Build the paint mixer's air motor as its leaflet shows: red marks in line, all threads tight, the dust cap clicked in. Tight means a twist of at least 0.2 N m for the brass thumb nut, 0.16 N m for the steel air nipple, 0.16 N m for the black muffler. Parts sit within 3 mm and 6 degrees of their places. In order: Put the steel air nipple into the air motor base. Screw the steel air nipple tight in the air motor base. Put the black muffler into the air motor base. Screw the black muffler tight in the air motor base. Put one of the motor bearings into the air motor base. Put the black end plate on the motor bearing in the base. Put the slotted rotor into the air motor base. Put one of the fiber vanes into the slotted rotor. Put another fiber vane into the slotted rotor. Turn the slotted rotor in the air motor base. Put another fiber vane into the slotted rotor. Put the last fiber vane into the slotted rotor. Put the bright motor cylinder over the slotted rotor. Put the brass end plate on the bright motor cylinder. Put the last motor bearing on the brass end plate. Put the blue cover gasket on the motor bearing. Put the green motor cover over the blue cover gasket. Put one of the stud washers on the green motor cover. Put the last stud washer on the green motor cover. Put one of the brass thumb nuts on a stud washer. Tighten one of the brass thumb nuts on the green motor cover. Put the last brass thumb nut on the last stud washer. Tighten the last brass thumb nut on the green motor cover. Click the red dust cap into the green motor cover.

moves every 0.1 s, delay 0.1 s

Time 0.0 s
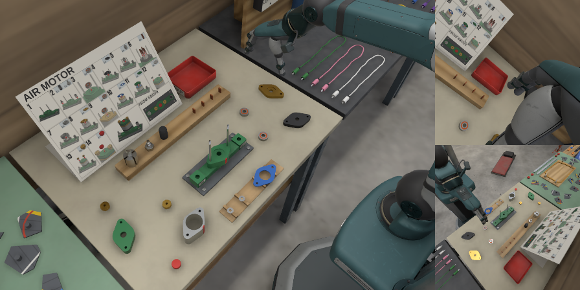C554 R534664435500600500431500572096t515488623i521606624m504606625e617603353

hold
R500497500
R500490500e500491500
R500482500e500482500
R500476500e500477500
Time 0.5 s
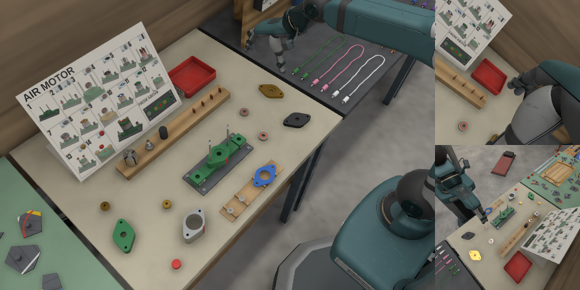C554 R534661435500600500431500572096t515488623i521606624m504606625e617602353

R500476500e500478500
R500479500e500478500
R500487500e500482500
R500495500
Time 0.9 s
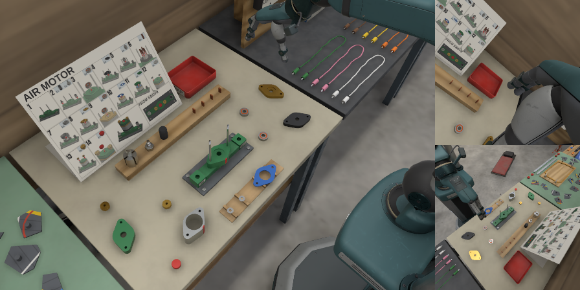C554 R534652435500600500431500572096t515488623i521606624m504606625e617593353

hold
hold
hold
hold
B498500502
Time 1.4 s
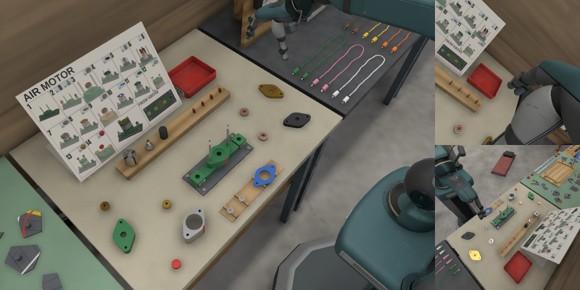C554 R534651435500600500431500572096t515488623i521606624m504606625e617591353

B489500509
B476500521
B462499533
R502498497 B451498544
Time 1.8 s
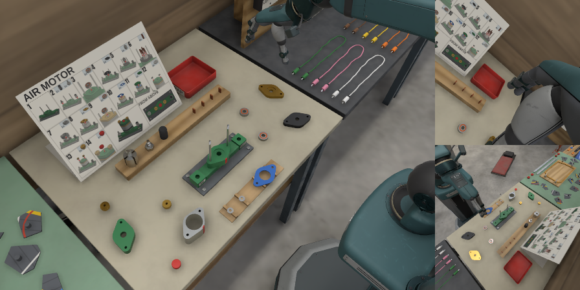C554 R534651427500600500428500570096t515488623i521606624m504606625e622591346

B443497551
B437497555
B434497556
B434497557
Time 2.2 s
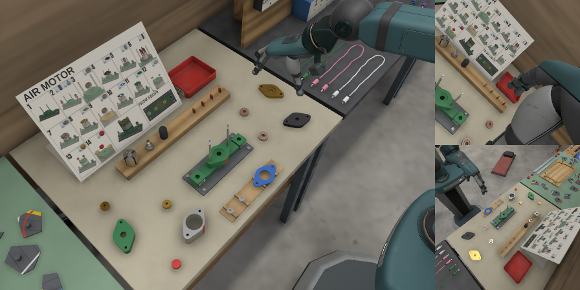C554 R539651400500600500420500560096t515488623i521606624m504606625e635591333

B438497555
B444497549
B453498540
B465499529
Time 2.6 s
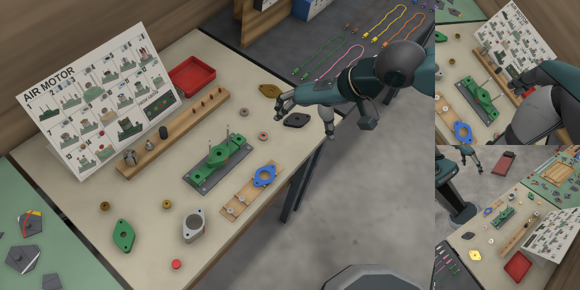C554 R550651367500600500412500547096t515488623i521606624m504606625e655591316

B479499517
B493500509
R498501502 B508500511
B522500525
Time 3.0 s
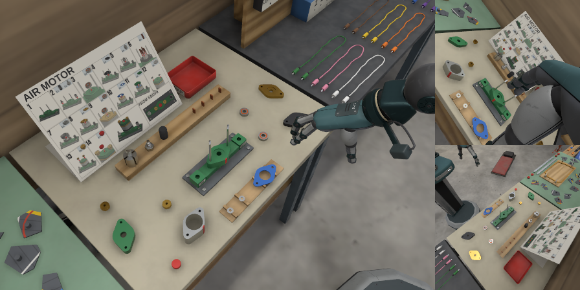C554 R556651356500600500409500541096t515488623i521606624m504606625e663591310

R498501500 B535501542
B546502557
R498501499 B555503567
B561504573
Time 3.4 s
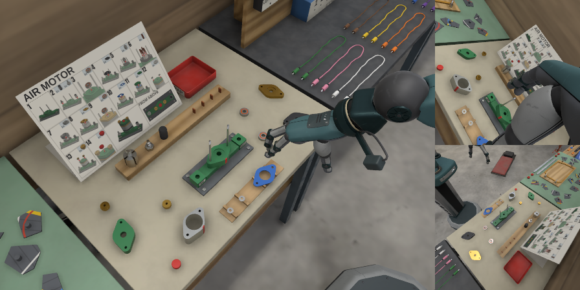C554 R539651347500600500405500532096t515488623i521606624m504606625e651591313

B562504575
B561504573
R501499499 B557503568
B549503559
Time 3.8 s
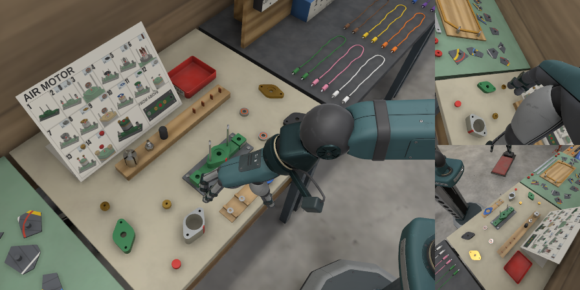C554 R509651325500600500401500512096t515488623i521606624m504606625e625591315

B538502546
R502499500 B525501530
B512500513
R501499502
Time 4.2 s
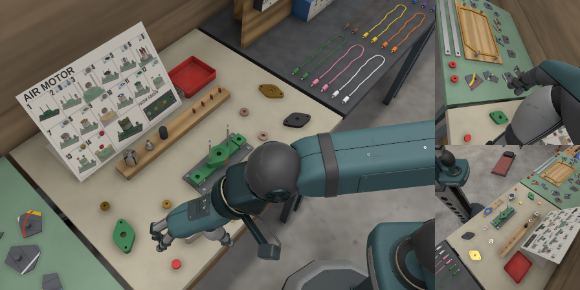C554 R492651306500600500400500498096t515488623i521606624m504606625e609591313

hold
hold
hold
hold
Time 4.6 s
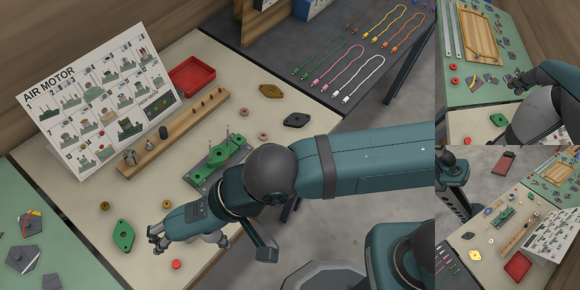C554 R491651306500600500400500497096t515488623i521606624m504606625e608591313

hold
hold
hold
R496505511500502500500t500502501i500498501m500499500
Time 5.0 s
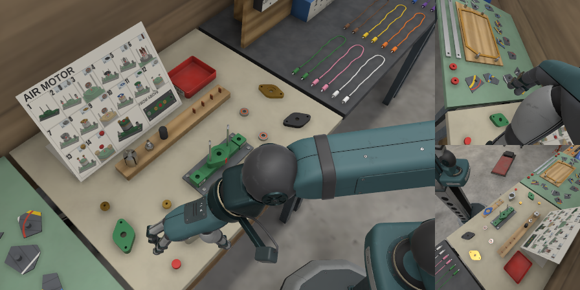C554 R491651306500600500400500497096t515488623i521606624m504606625e608591313

R492511523500505500500t500509503i500494502m500497501
R486516535500508500500t500506501i500497501m500498500
R483519542500509501500t500520503i500487503m500491500
R482522546500510501500t500501500i500498500m500496500
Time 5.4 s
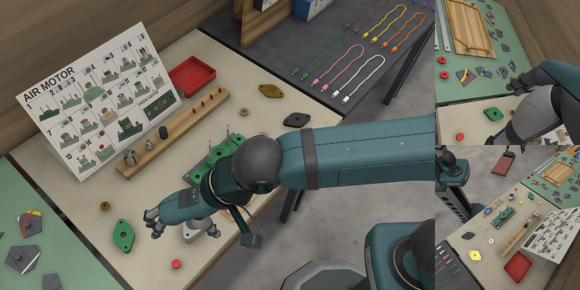C554 R486657318500600500400500507089t515497625i521599626m504602626e603591313

R481524548500510500500t500500499i500500499m500496500
R481524550500509500500t500494498i500507498m500497500
R481524551501509501500t500499499i500500498m500496500
R481522551501509501500t500502500m500496500
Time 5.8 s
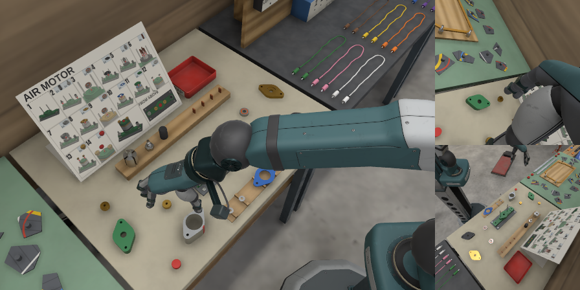C554 R479666334500600500402500519084t515497625i521595627m504598626e594593316

R482522550501508501500t500506501i500503499m500498500
R482521548501508501500t501522501i500494502m500493500
R483521548500508501500t500502499i500498499m500495499
R482521548500508501500i500493499m500495500
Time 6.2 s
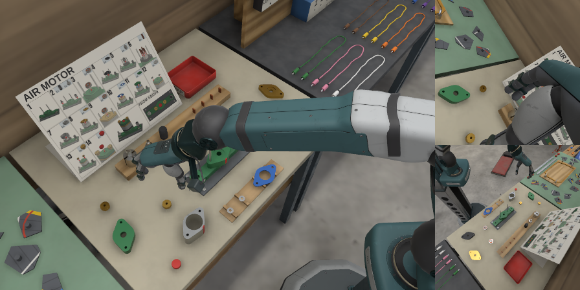C554 R472674353500600500405500530068t516509626i521593627m504592626e583597322

R482522548501507501500t499495499m500495500
R483522548501506501500t500502499i500500499m500495500
R484521548501506501500i500497500m500495500
R484521548501506501500t500504500m500496500
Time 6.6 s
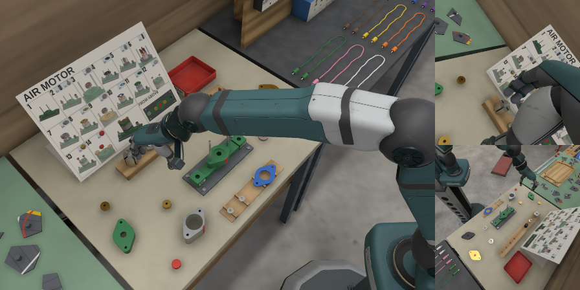C554 R465683372499600500408499539066t515506624i521589626m504586625e572603330

R483522548500506501500t500505500i500491500m500495500
R483523548500506501500t500505500i500497500m500495500
R483523548501505501500t500505500i500492500m500495500
R483522549501505501500t500504500i500496500m500496500
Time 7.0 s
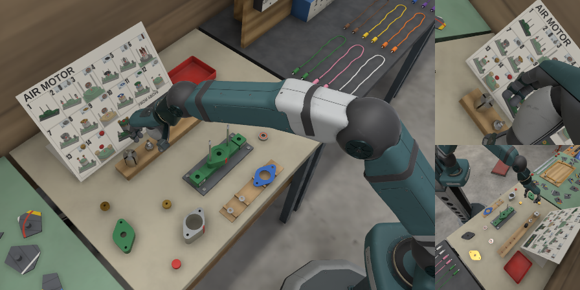C554 R458692391499600500412499547055t515512624i521583626m504580625e561614340

R483520548501505501500t500504500i500496500m500495500
R483519542500504501500t500504500i500495500
R485516534500503501500t500504500
R491510520501502501500t500507499i500494499m500498499
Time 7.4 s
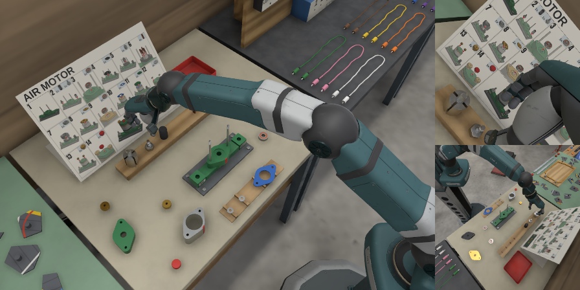C554 R451701409499600500415499553045t515516624i521577626m504575625e552629350

Rt501515498i500490498m500494499
Rt500501500i501500500m499500500
R500499500t500496501i500503501m500502501
hold
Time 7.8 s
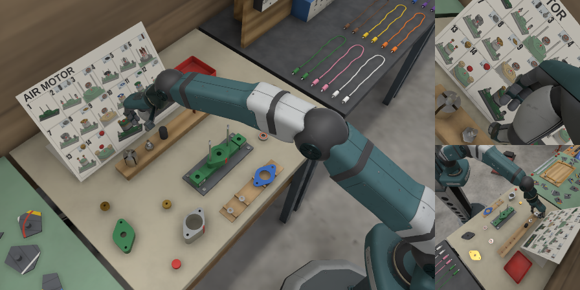C554 R449702412498600501416498554032t516525624i521571625m504572625e550635353

Ri500502500
R501500500t500499500
R503503500
R505508500
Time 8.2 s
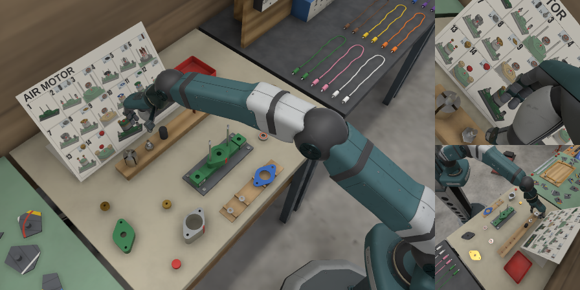C554 R449702413498600501416498554041t515519624i521574625m504575626e550635353

R504516500
R502524500
R499530501
R499532502
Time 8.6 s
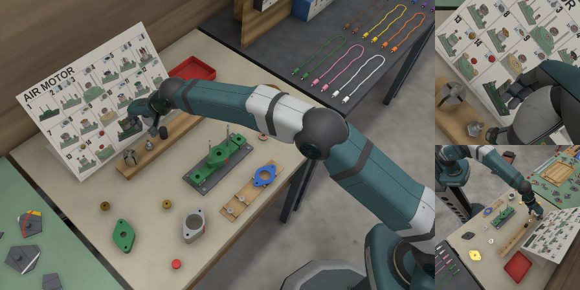C554 R451710413498600501416498554041t515519624i521574625m504575626e550636353

R499533501
R500534500
R501531499
R501525499
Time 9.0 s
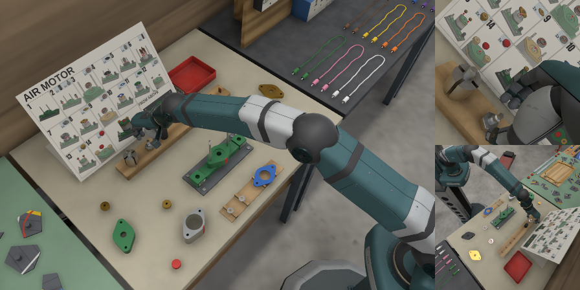C554 R450724413498600501416498554041t515519624i521574625m504575626e548641355

R501515499
R500507499
hold
hold
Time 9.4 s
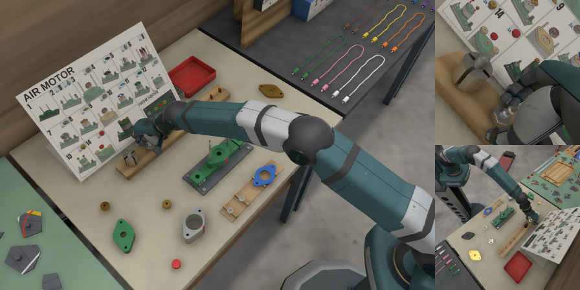C554 R450729413498600501416498554041t515519624i521574625m504575626e547644356

hold
Rt500505500i500495500m500495500
hold
Rt500501500i500495500m500494500
R500500500t500498500i500495500m500494500
Ri500495500m500494500
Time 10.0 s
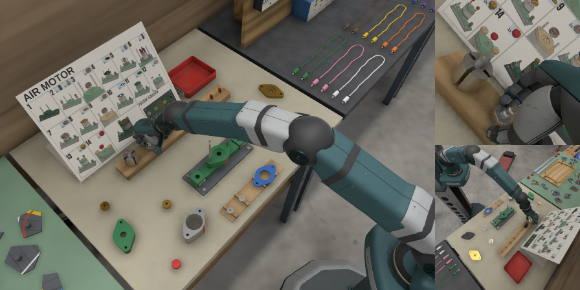C554 R450729413498600501416498554033t515522624i521569625m504570626e547644355

Ri500495500m500494500
Ri500495500m500494500
Rt500504499i500498499m500499499
Rt501510498i500495498m500498498
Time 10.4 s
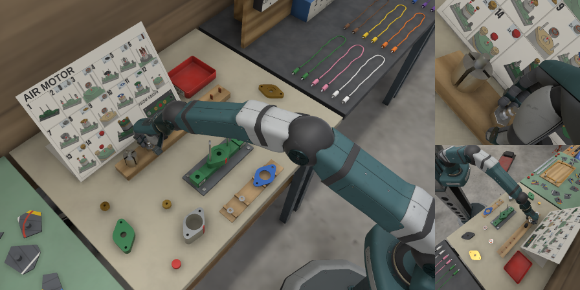C554 R450729413498600501416498554030t515520624i521565626m504565626e547644355

Rt501517497i499491497m500496498
Rt501518496i499488497m500494498
Ri499489497m500494498
R500498499t501515496i499486496m500492497
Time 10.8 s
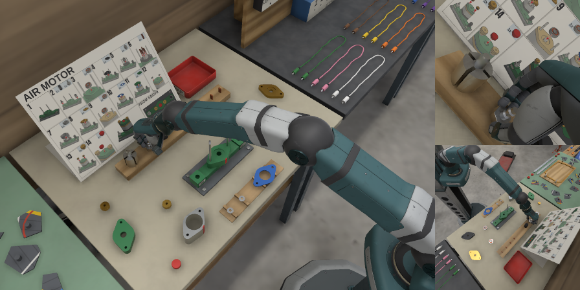C554 R450729413498600501416498554021t516527623i521564625m504564625e547644355

R500494499
R500491500
R500489500t501516496
R500491500
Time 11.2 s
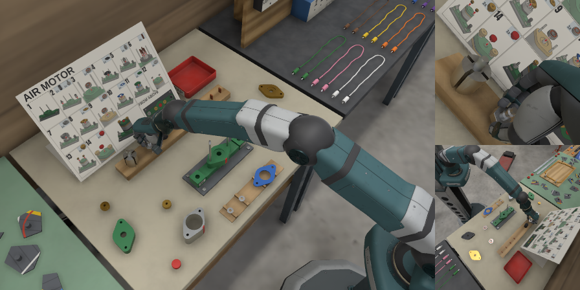C554 R450727413498600501416498554021t515527624i521563625m504563625e547643355

R500495500
hold
hold
R510494493
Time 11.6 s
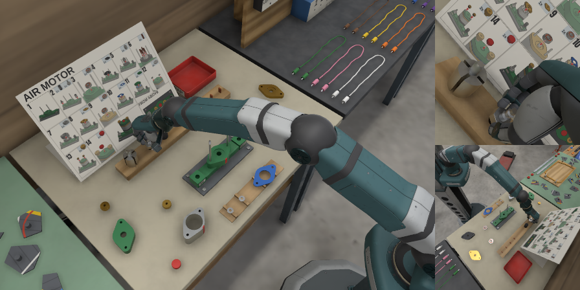C554 R450725413498600501416498554021t515526624i521562625m504562625e547642355

R521488485499501500500
R533486476
R541490470499500499500
R545492466
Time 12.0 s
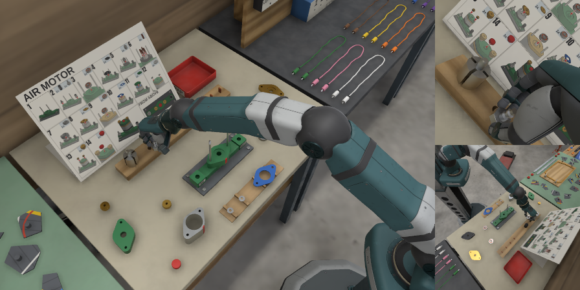C554 R458722407497600501416498554021t515526624i521562625m504562625e552631352

R545492465498500499500
R544493466
R541495469498500498500
R532498476
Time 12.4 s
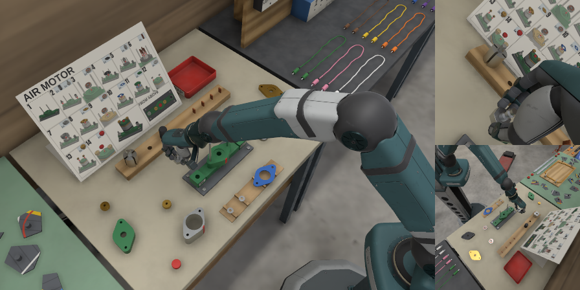C554 R476719393498600499416498554021t515526624i521562625m504562625e563614344

R522501485t501518495i500489496m501495498
R513505491
R508508495
R504510498
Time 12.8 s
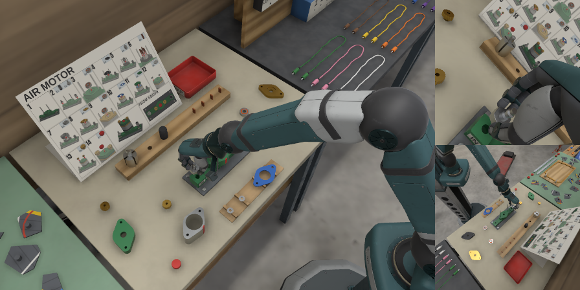C554 R486719386499600498416500554021t515526624i521562625m504562625e569608340

R502511500
hold
R500503500
hold
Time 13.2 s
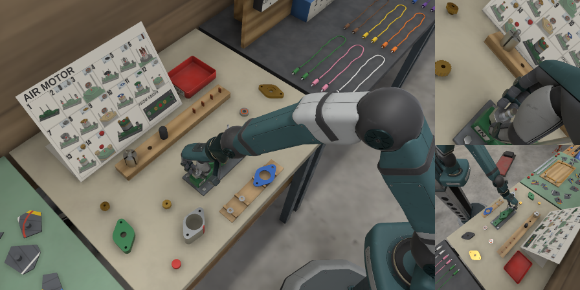C554 R487723385500600498416501554021t515526624i521562625m504562625e568609341

hold
R500501500
R500502501
R500503501
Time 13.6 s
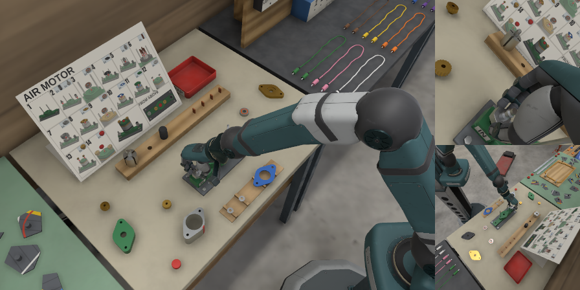C554 R487723385500600498416501554021t515526624i521562625m504562625e568609341

R499503501
R500505501
R500506501499501500500
R500505501497505502500
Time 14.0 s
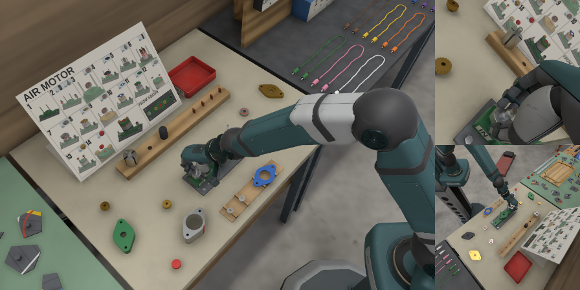C554 R487725386500600498416501554021t515526624i521562625m504562625e567610341

R500502502495509504500
R500500502494511505500
R500500502494511505500t504518495
R500500502496507503500
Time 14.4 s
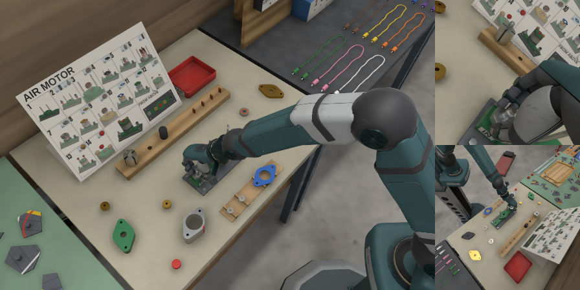C554 R487725386494599491423501564021t514526624i521562625m504562625e567610342

hold
hold
Rt502514496i499492497m500497499
R498499501501498499500t501505499i500497499m500499500
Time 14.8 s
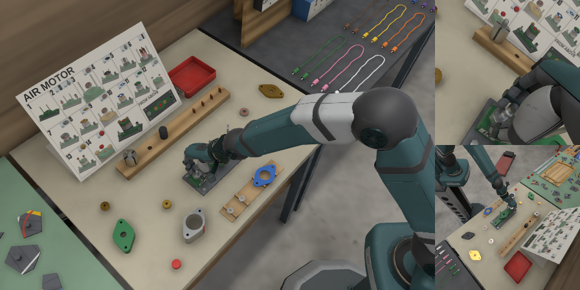C554 R487726386492599489426501567021t515526624i521562625m504562625e567610342

R497498500503489490500t500499500i500501500m500501500
R495497499504477480500t500497500i500503500m500504500
R494496498505466474500t499496500i500505500m500506500
R495495498505460472500t499492500i500512500m500512500
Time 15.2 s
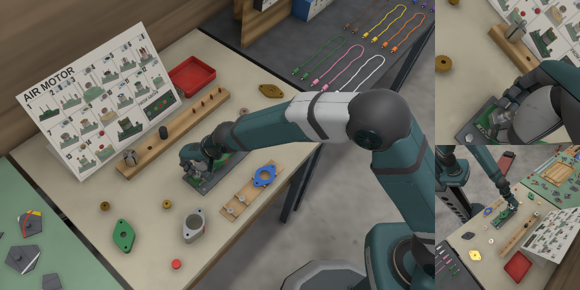C554 R487725386512599494415514550026t516523624i521564625m504564625e566612342

R496495497502458472500t499494500
R497496497498457473500t500498500
R497497498495457474500
R499498497493456477500
